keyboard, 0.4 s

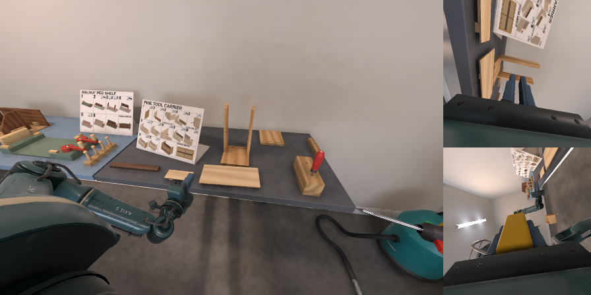R 390 258 108, -90 0 44, 0 100 0, 42. L -121 443 438, 25 0 97, 0 -100 0, 9. Base. Head 26 34. Camera 559, 0 56 83, 100 0 0

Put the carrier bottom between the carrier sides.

R> x10 L> d12 f59 w7 q4
